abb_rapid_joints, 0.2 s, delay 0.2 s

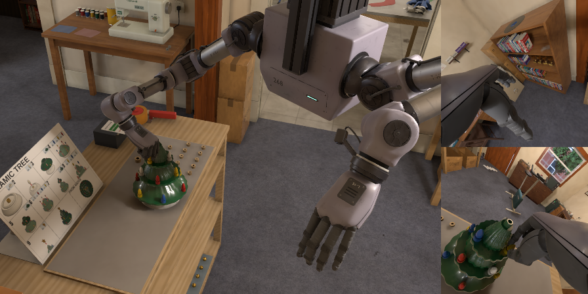R joints -6 51 103 87 -101 -100, 309 -416 1086, -1 1 -100, -41 91 1, 0, tips 15 36 124, 21 57 125, 5 45 63, -12 43 56, -28 41 50. L joints -5 128 127 86 -36 54, 488 386 1466, 0 0 -100, -100 0 0, 96, tips 15 12 123, 26 -105 124, 5 -106 125, -16 -106 122, -40 -102 103. Torso joints 801. Base. Camera 1032 639 2083, -57 -56 -60, -72 70 4
T_ROB_R: MoveAbsJ [-5.8,50.7,103.0,87.5,-100.7,-99.6], vmax, fine, tool0;
T_ROB_R: g_MoveTo 0.0;
T_ROB_R: Set_thumb [14.5,36.2,124.3];
T_ROB_R: Set_index [21.4,57.4,125.3];
T_ROB_R: Set_middle [5.0,44.8,62.7];
T_ROB_R: Set_ring [-11.8,42.9,55.7];
T_ROB_R: Set_little [-27.9,40.6,50.5];
T_ROB_L: MoveAbsJ [-5.0,128.5,127.3,86.2,-35.6,54.5], vmax, fine, tool0;
T_ROB_L: g_MoveTo 96.0;
T_ROB_L: Set_thumb [15.0,12.0,123.1];
T_ROB_L: Set_index [25.9,-105.4,124.4];
T_ROB_L: Set_middle [5.0,-106.2,125.3];
T_ROB_L: Set_ring [-16.1,-106.3,121.7];
T_ROB_L: Set_little [-39.7,-102.0,103.2];
Set_torso [801.3];
Set_base [0.0,0.0,0.0];

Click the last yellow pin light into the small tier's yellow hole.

T_ROB_R: MoveAbsJ [-5.8,51.1,102.8,87.9,-100.4,-99.5], vmax, fine, tool0;
T_ROB_R: Set_thumb [18.1,49.9,120.0];
T_ROB_R: Set_index [20.4,44.5,120.2];
T_ROB_R: Set_middle [5.0,44.8,62.6];
T_ROB_R: Set_ring [-11.7,43.0,55.8];
T_ROB_R: Set_little [-27.6,40.7,50.4];
T_ROB_L: MoveAbsJ [-5.0,128.5,127.3,86.1,-35.6,54.5], vmax, fine, tool0;
